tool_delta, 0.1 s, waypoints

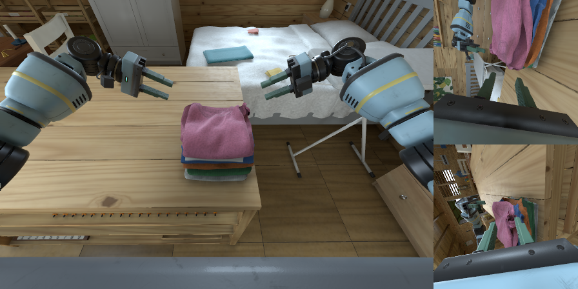R 156 295 445, -89 46 -2, 46 89 4, 39. L -155 292 444, 89 46 0, -46 89 4, 42. Base. Head 0 52. Camera 1274, 0 79 62, 100 0 0

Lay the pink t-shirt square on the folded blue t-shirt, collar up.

R496495496499500501504 L503497495499500499501 B500500500 E500496
